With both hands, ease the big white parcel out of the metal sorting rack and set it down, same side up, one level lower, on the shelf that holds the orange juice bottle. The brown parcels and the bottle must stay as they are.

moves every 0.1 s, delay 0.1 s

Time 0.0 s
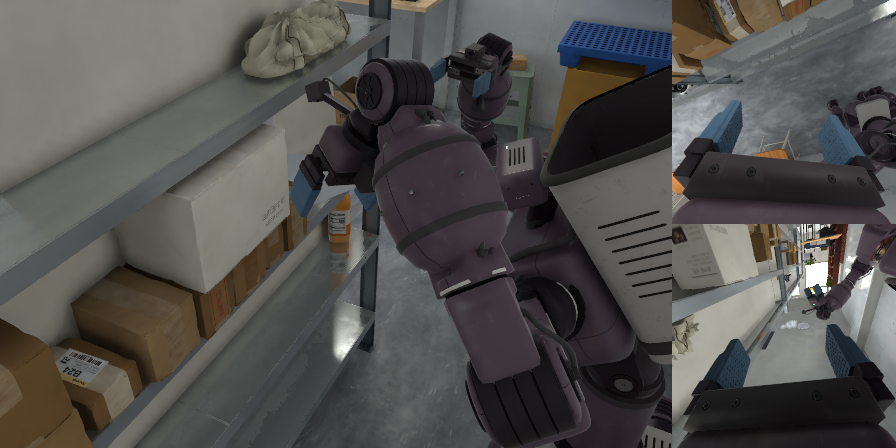C535 R562617549439509422579504439094e599693616 L498605414461591517582525552094e548620349

hold
R498504501e507502504 L498504501
R495513503499500499500e517507510 L495513503499500499500e488514503
R494523504499500498500e521513515 L493523504499500498500e481526505
R495528503e520516516 L494528503e479534504
R499526500e518515514 L499526500e481536503
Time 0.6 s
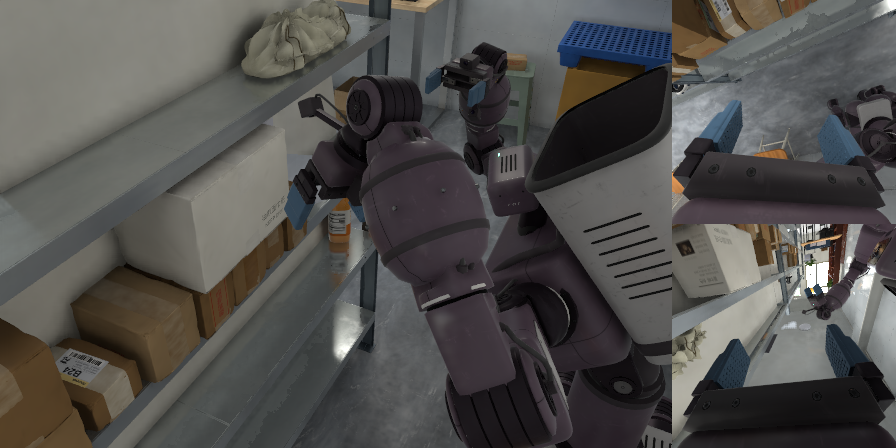C535 R560624550439510422579501439094e605696619 L496613415463592516582524551094e544626350

R503521497e515512512 L504521498e484532502
R504518497e513510510 L504518498e487528503
R503516498e513508509 L503517498500500500500e492525502
R504512498501500501500e513504508 L505512497500500501500e500519502
R506503497501500502500e513497505 L507503496e505510501
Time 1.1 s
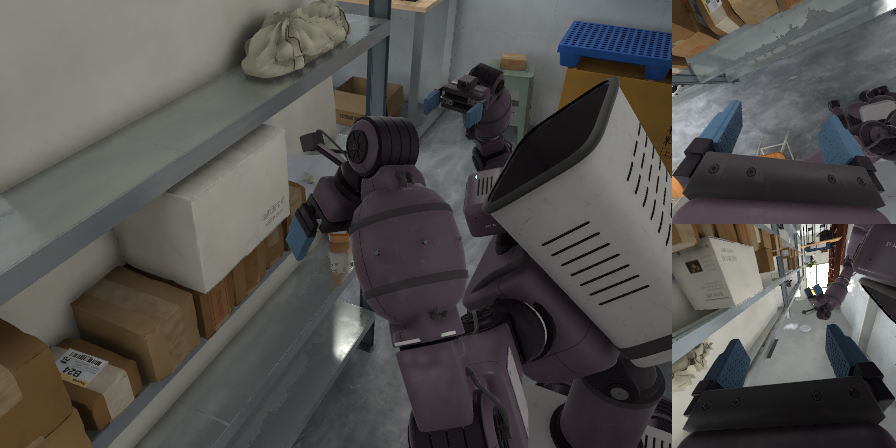C535 R561635550438510422579502438094e613703626 L497624415463591516582524551094e535644351

Re509496502 L504499498501500501500e504503500
Le501500499
hold
hold
hold
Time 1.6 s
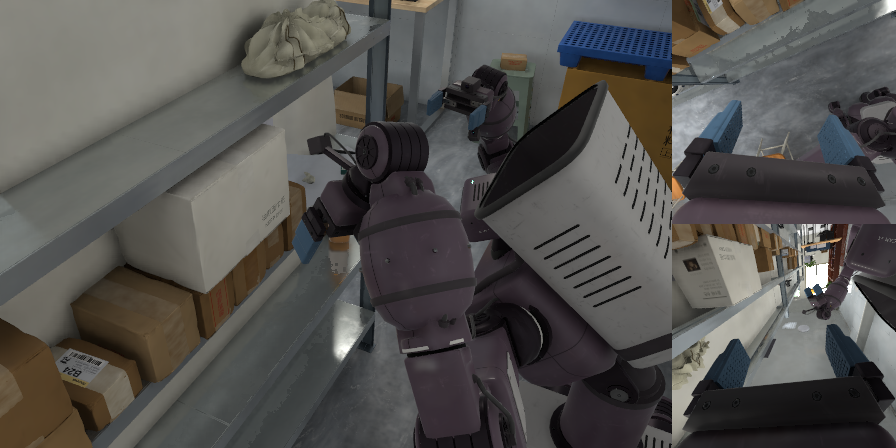C535 R562635549438509422579504438094e617702627 L498624414461591517582525552094e537646351

hold
L498502503500502499500
L496504508502505498500e501499501
L495505512503507498500e503499500
L494506515505509498500e502499500
L492508519507511497500e502499500
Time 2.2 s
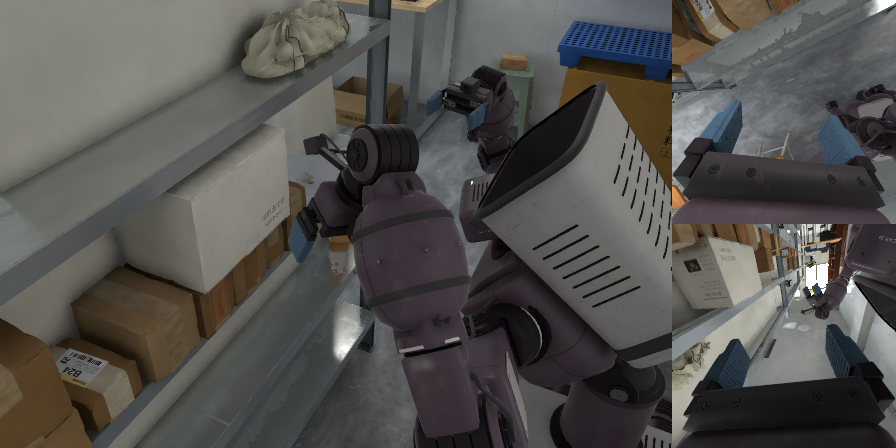C535 R562635549438509422579503438094e617702627 L497626417464591521585522547094e537646351

L490510522509512496500e502498500
L490510525510513496500e502498500
L489509527512513497500e502498501
L487509527515513497500e503498501
L484508527517512497500e503498500
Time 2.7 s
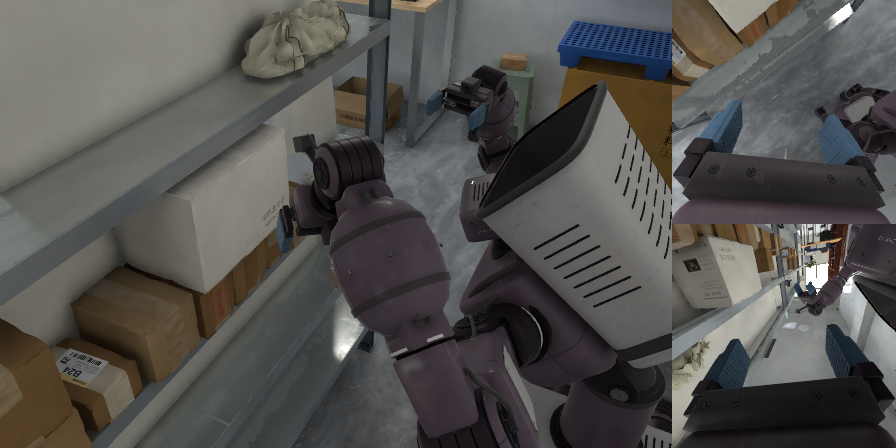C535 R562635549438509422579503438094e617702627 L492630429477587543595510529094e538645351

L483506526519510498500e503498500
L481505524521507499500e504498500
L476504521522504499500e505498499
L472503517522500500500e504498500
L468502512522496502500e505498500
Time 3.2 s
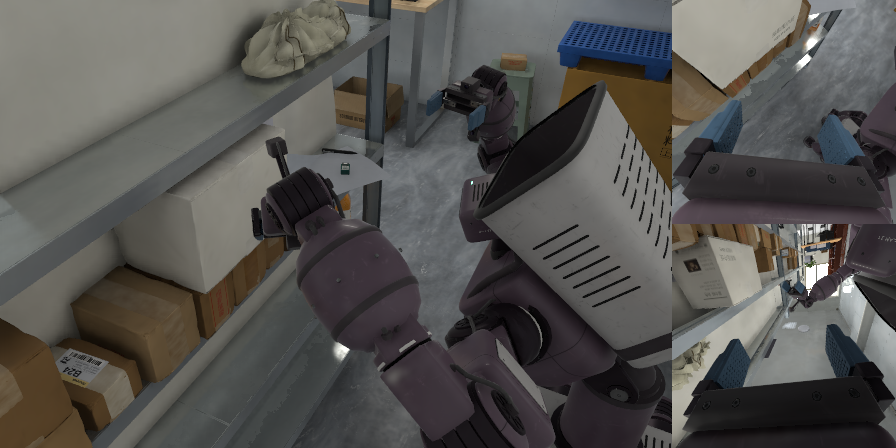C535 R562635549438509422579503438094e617702627 L481634442489566574599500516094e540643352

L465502507522493503500e505498500
R500500500 L462503500520490504500e505498499
L460504493518487504500e505498500
L459506488515485504500e505497500
L459509484513483503500e505497500
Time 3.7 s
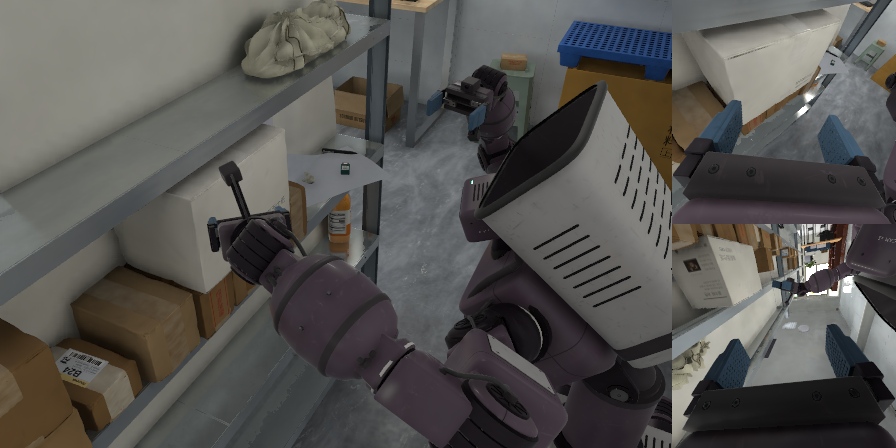C535 R562635549438509422579503438094e617702627 L462635443473534590596498529094e542642352

L462510480510483503500e505498500
L466512478508483503500e504499500
L469513477506483502500e504498500
L474512477504485502500e504498500
L480511479502487501500e503498500
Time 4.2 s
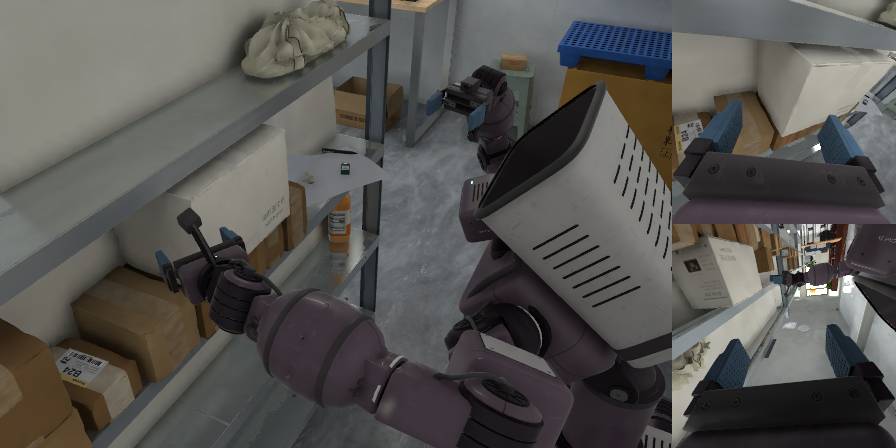C535 R562635549438509422579503438094e617702627 L443641432445517582582496557094e544641352

L484510483501489500500e503499500
L489507487501492501500e502499501
L494504492501495501500
L497502497500498500500
hold
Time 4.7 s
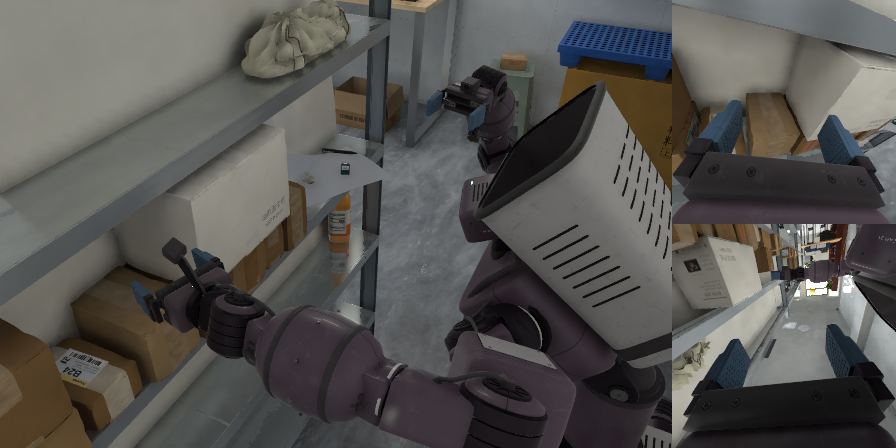C535 R562635549438509422579503438094e617702627 L435646424431513571571495570094e545641352

hold
R490502496503499503500
R479505492506499507500
R467507488508499511500
R459509486510498514500
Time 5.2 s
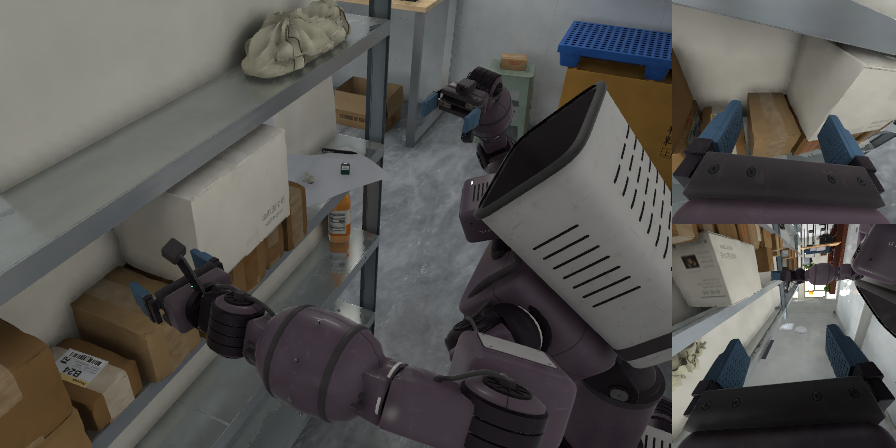C535 R558636547439510422579510439094e616700627 L435646423431514571571495570094e545641352

R455509485511498515500e474489499
R454509484512498515500e465493497
R454509484512498515500e459498495
R454509484512499515500e455503492
R454510484511499515500e454506489
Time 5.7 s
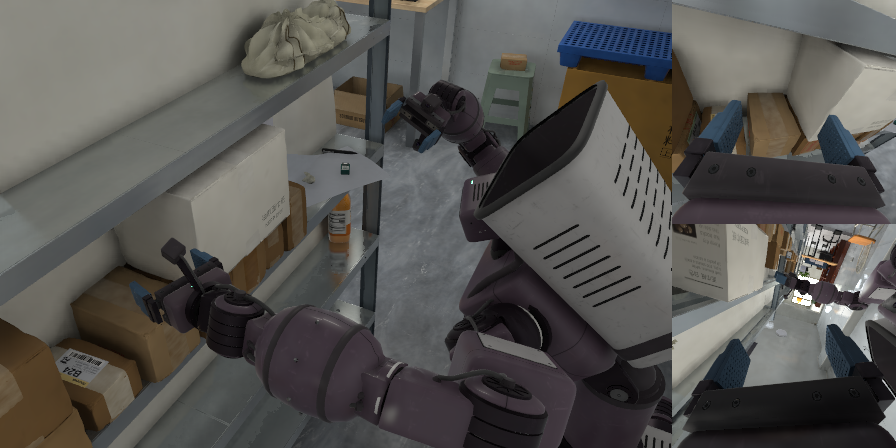C535 R535641538439509421574543448094e600696626 L435646424431514571571495570094e545641352

R454510484511498516500e456507486
R454509484512498516500e457508484
R454509484512499515500
R453510483512499515500
R453510483512499515500
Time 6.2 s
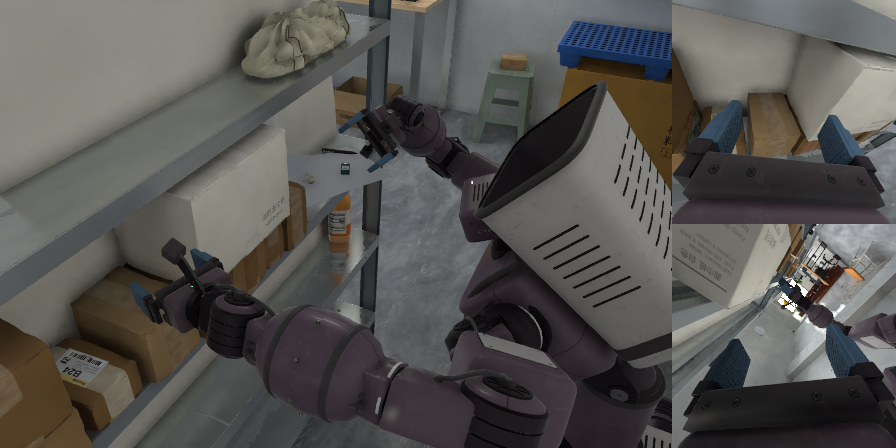C535 R510647529439508421559572463094e577700618 L435646423431514571571495570094e545641352

R454509484512499515500
R456509485511498515500
R463508487509499512500
R473506490506499509500
R486502495503500505500
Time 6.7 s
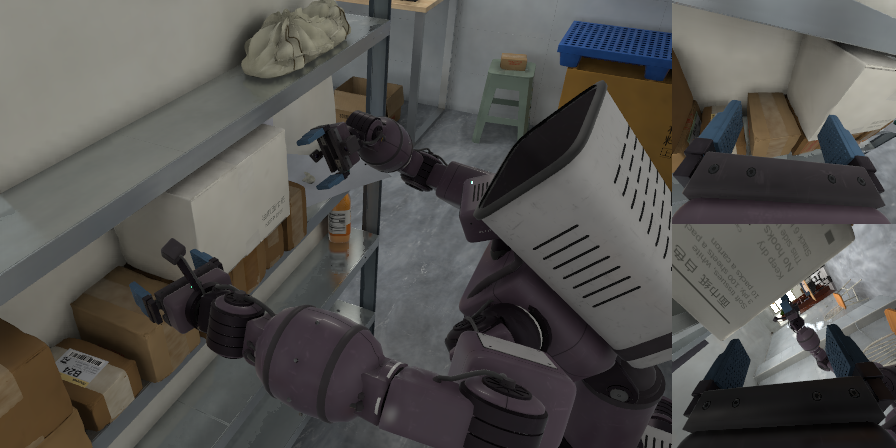C535 R487652520440508421538591481094e559703606 L435646424431514571571495570094e545641352

hold
hold
R500500500500500500500
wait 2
R500499501 L500500502500502503500
R499499502 L500501504499505506500
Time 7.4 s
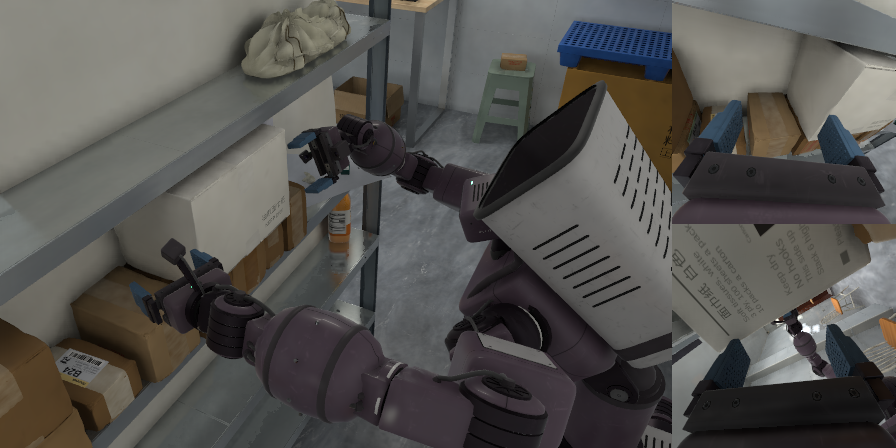C535 R483653518439508421533593483094e557704604 L435646424431514571571495570094e545641352

R497500502 L500502506498508510500
R497500502 L501501508498511513500
R498500501 L502500509498512514500
R498500501500499500500 L502501509498512514500
R498500502 L503502509498512515500
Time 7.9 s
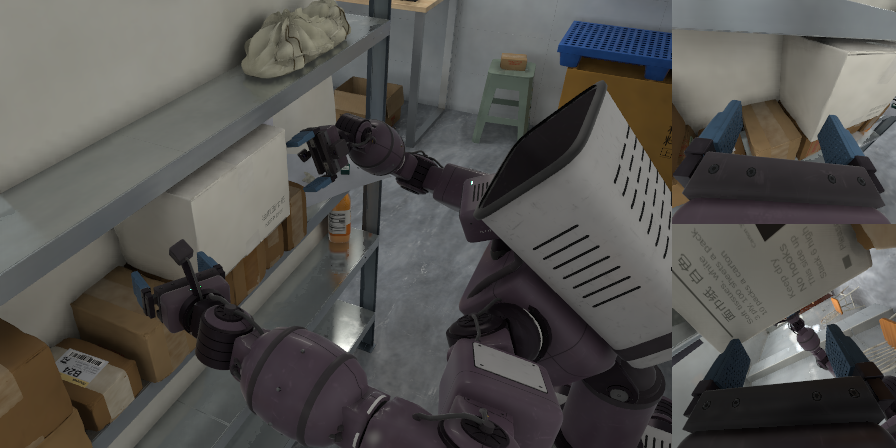C535 R482652519439508421533593483094e557704604 L435646427441504581581512558094e538653347

R497500502 L503502508498512515500
R498500502 L503501508498511514500
R498499502 L503501509498511514500
R498500502 L503502509498512514500
R497500502 L502503508498512514500
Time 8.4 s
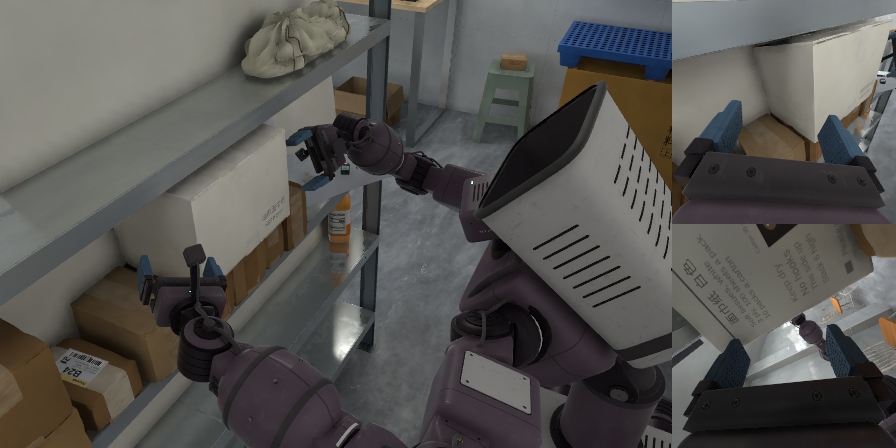C535 R481652520440508420534593484094e556704604 L437647432460495592584537539094e529665346

R498500502 L503502508498511514500
R498499502 L503502508498511514500
R498499502500499500500 L503502507498512514500
R498500502 L503503508497512514500
R498500502 L503503508497512514500
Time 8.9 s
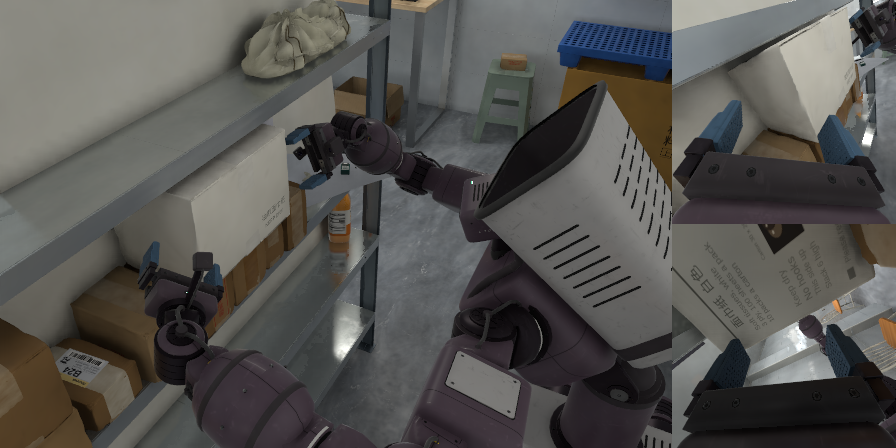C535 R480652521441508420534593484094e556704603 L438648436483492598578560518094e520668349

R498499502499500501500 L503503508498512514500
R498499501 L503503507498511514500
R497501502 L502503508498511514500
R495500504 L500502509498512514500
R491500505500499500500 L496503512498512514500
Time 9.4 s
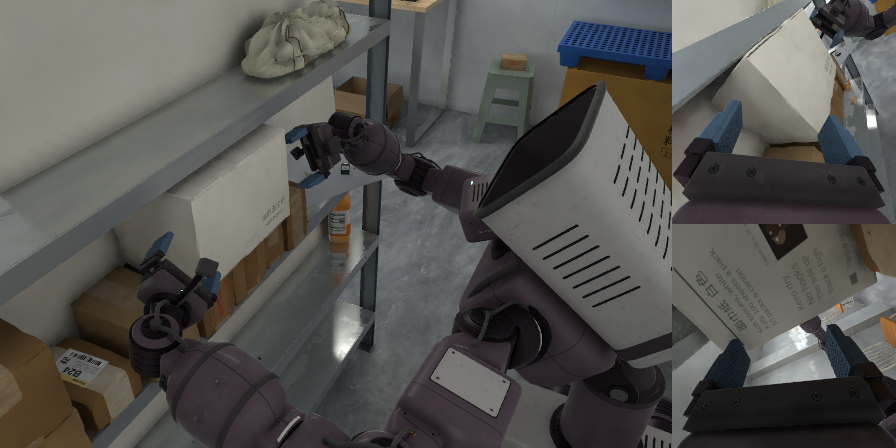C535 R478652522441507420533593483094e556705603 L440650441507496600561579499094e512669354

R488500507 L491504514498511514500
R485499508 L488504515498511514500
R482499511 L483502516498509511500
R477500512 L477502517498507508500
R472500513 L472502519
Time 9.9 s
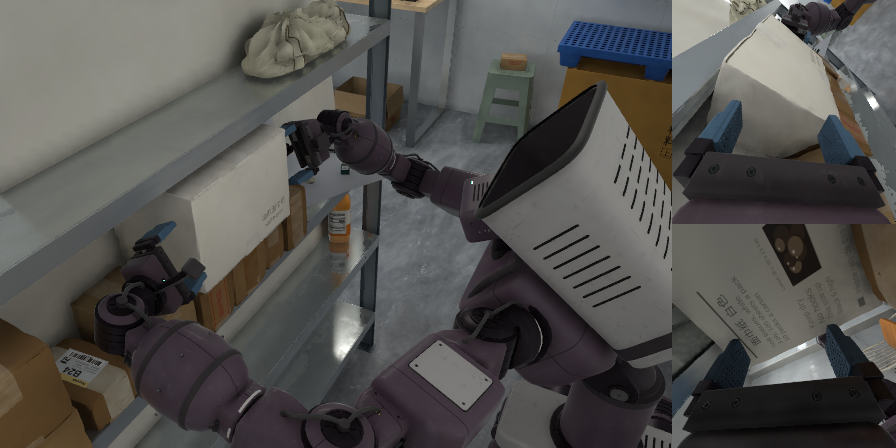C535 R471652526442507419533593484094e553705600 L435651448527504596538591485094e498669366

R469500513 L468501521e473499535
R470500512 L469500521e476497535
R473500511 L473499519
R479500509 L479500514
R486499505 L485500510
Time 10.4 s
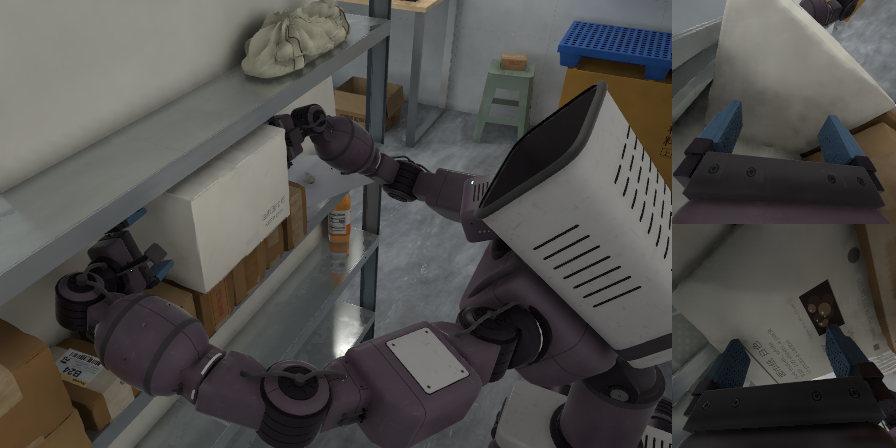C535 R456652533442507419533593484094e546703593 L419652458530507595534592483094e484669385

R494498502 L494499504
hold
L499501500
hold
hold
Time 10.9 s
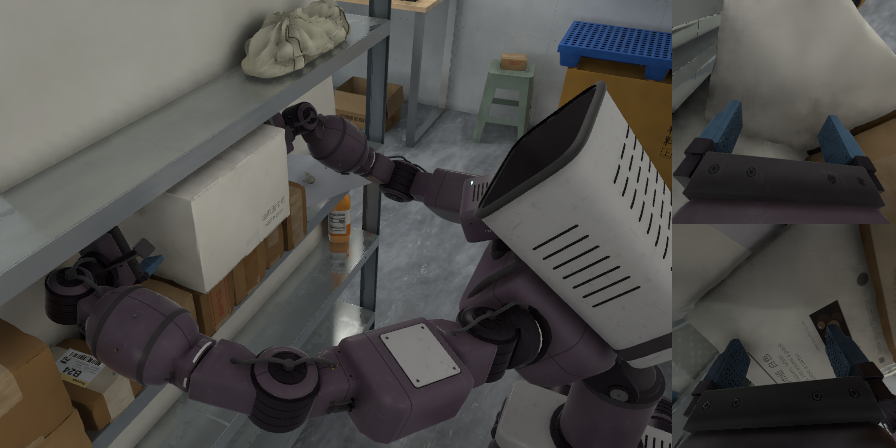C535 R452652534442507419533593484094e544702591 L415652461530507595534592483094e481669390

R500500500
Le497509501
hold
L499501500500500500500e497511502
Le498511502
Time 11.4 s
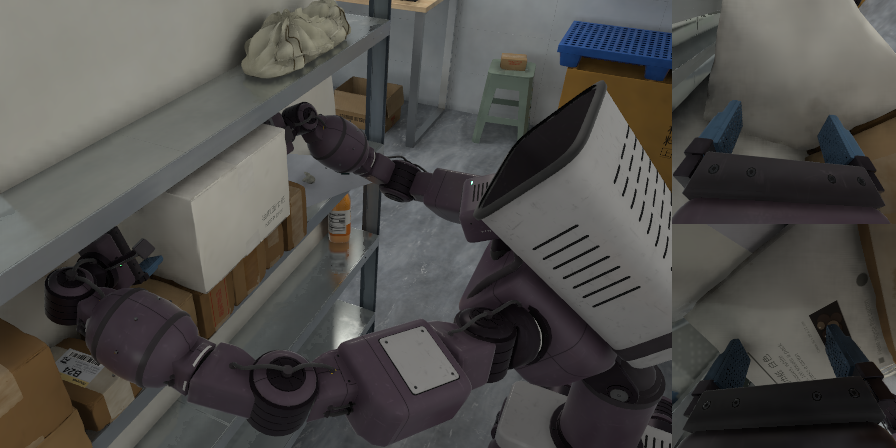C535 R452652534441507419533593483094e544702591 L415652461530507595534592483094e480671390

Le497513503
Le496512504
Le498512503
Le498510503
Le498512504
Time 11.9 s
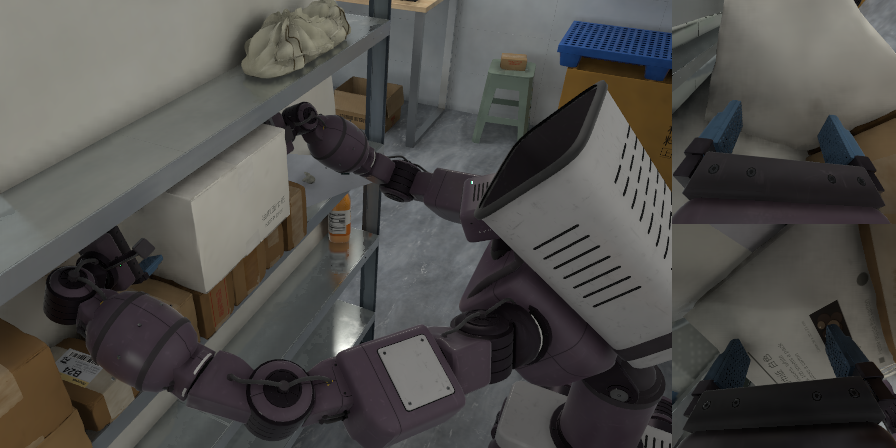C535 R452652534441507419533593483094e544702591 L415652461530507595534593483094e479678392

Le497514506
L500501500e496512506
Le497512506
Le497512507
L500500500e497512508
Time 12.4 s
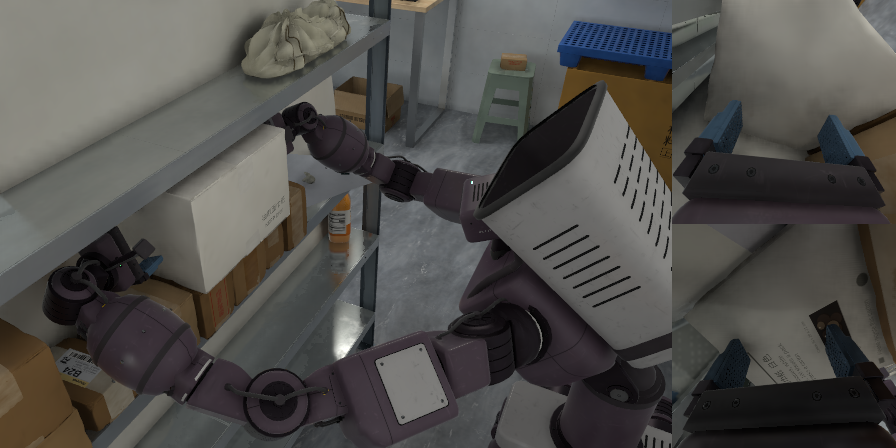C535 R452652534441507419533593483094e544702591 L415652461530506595534593483094e477684394

Le496511509
Le496511510
Le496511511
L500500500e496511512
Le497508509
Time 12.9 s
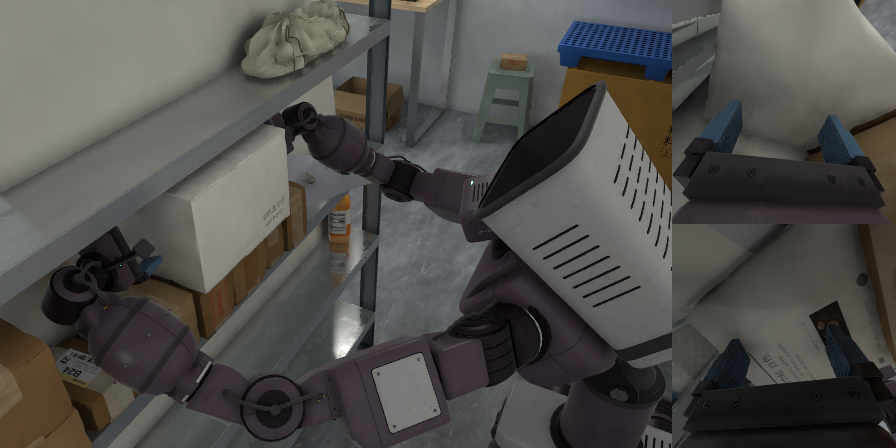C535 R452652534441507419533593484094e544702591 L415652461530506595534593483094e475690399

hold
hold
hold
hold
hold
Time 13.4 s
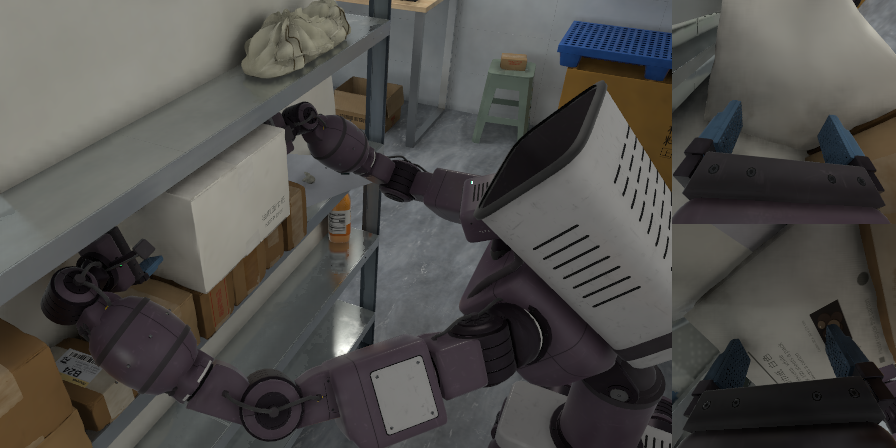C535 R452652534441507419533593483094e544702591 L415652461530506595534593483094e474692402

R498500497 L502500504
R497500493 L505500509
R496500491 L506500511
R495500491 L505500510
R495500488 L506500509
R494500485 L507500511
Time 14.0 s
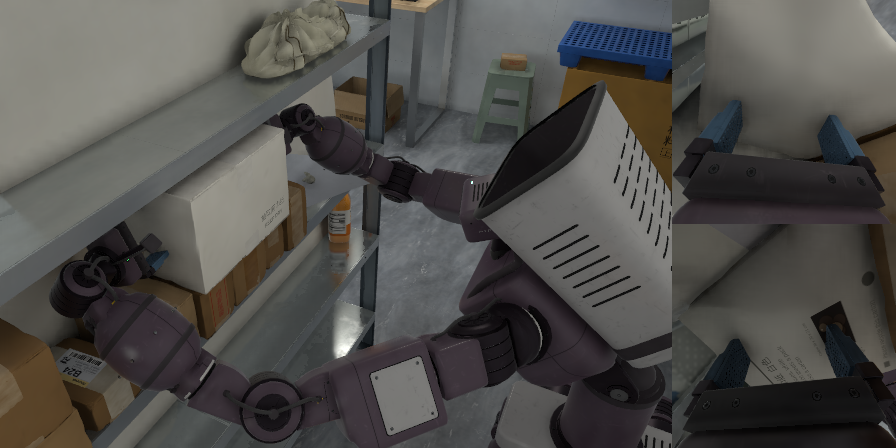C535 R451652532441506419533593483094e543701590 L417652464530506595534593483094e474694401

R495498484 L507498512
R496496484 L507496513
R497494483 L508494512
R499493483 L510493512500500501500
hold
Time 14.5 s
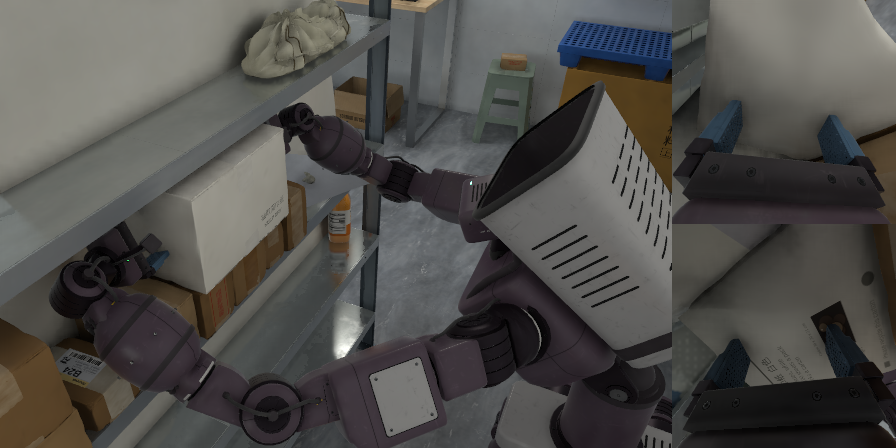C535 R450651532442507419533593484094e543701589 L417651464530506595534593483094e474694401

hold
hold
hold
hold
hold
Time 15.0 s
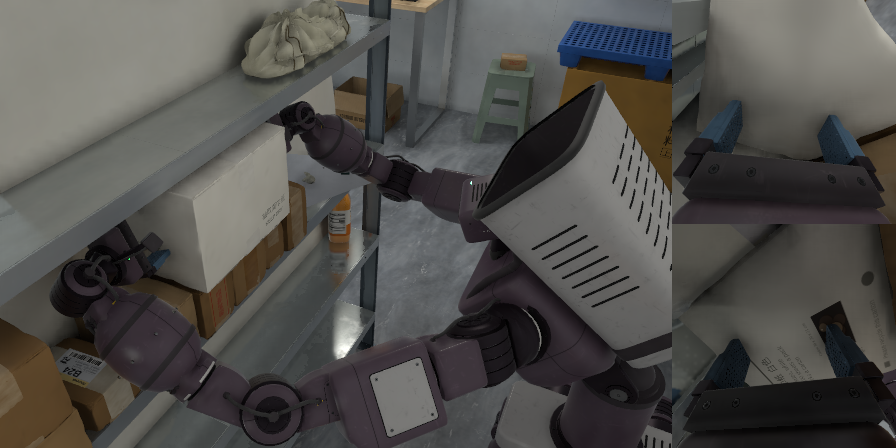C535 R451650531442507419533593484094e543701590 L418650464531506595534593484094e474694401

hold
R502499481 L512499510
R509498477 L520498506
R519498472 L529498501
R527498468 L536498497
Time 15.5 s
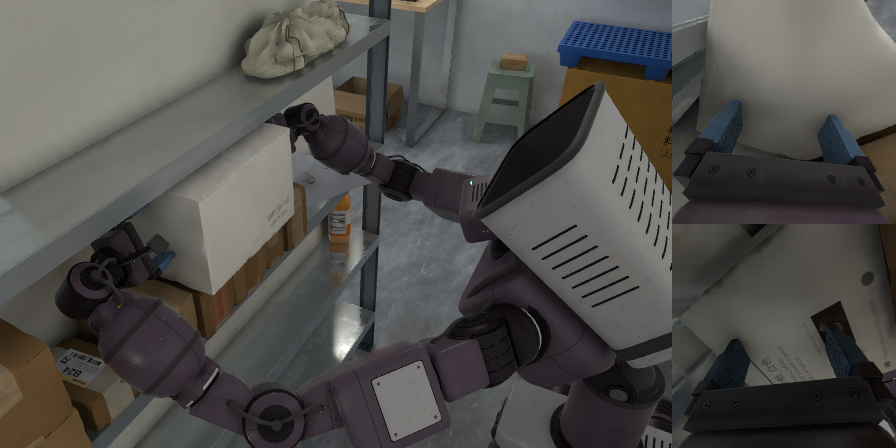C535 R455650529442507419533593484094e544701591 L421650461531506595534593484094e476695397

R531499466 L541499495
R532499465 L543498494
R532499466 L543498494
R531500466 L543498494
R531500466 L544499494
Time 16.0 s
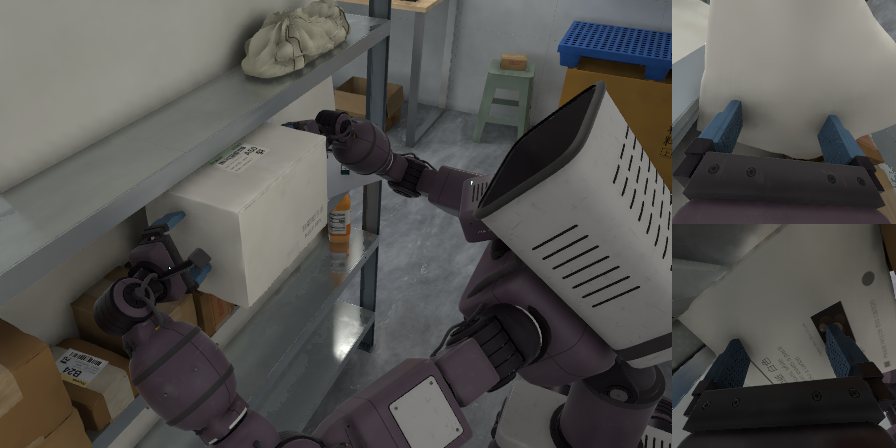C535 R473650520442506419533593484094e551703599 L440650452531506595534593484094e485701379

R532500466 L544498494499499501500
R532499466 L544498494
R530500467 L543499494
R526502469 L540501497
R521505473e496495497 L535504500
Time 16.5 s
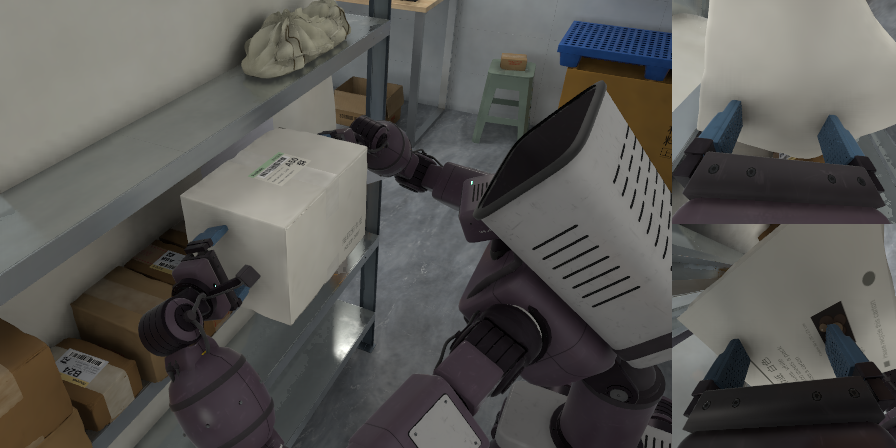C535 R493650510442506419533593483094e556702604 L459650442531506595534593484094e495709367

R513513479 L527511506
R506522485 L520521512
R500536491 L514534517
R498545493 L512544520
R498551494 L512550521
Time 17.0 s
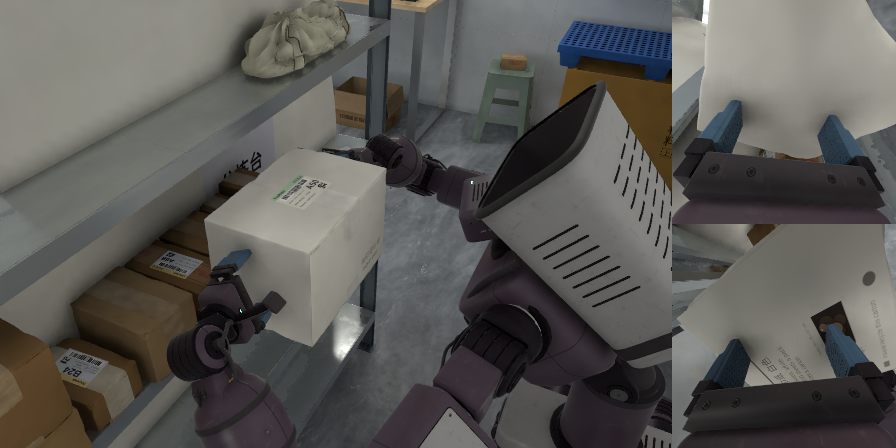C535 R501662508442506419533593483094e561707607 L466662440531506595533593484094e501721365

R498554495e515532500 L512553522e520534499
R498555496e516531499 L513554522
R498555495e516531497 L513554522
R497555494e515531494 L511555521
R497556492e513531492 L511555520
